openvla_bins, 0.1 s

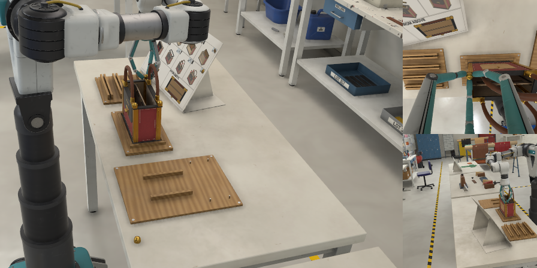R -194 -205 1722, -8 85 53, -24 50 -83, 16, tips 0 -16 199, 12 7 199, -12 6 199. Base. Camera 909, 8 -85 -53

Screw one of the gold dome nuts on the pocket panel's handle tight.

128 128 128 131 95 108 30 128 127 128 129 129 128 127 129 128 128 128 128
